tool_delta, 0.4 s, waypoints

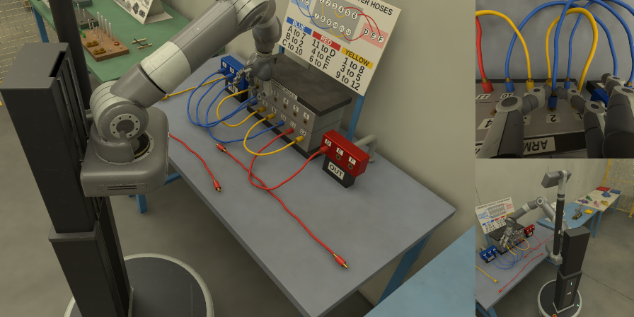R 117 865 1330, -4 99 14, -59 -14 80, 4, tips 0 -17 174, 30 95 176, 0 10 174, -30 95 176. Base. Camera 1026, 3 67 74, 100 -5 0

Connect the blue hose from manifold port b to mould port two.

R486500499500496496496t500524488i500500500m500470483r500500500 B500500500
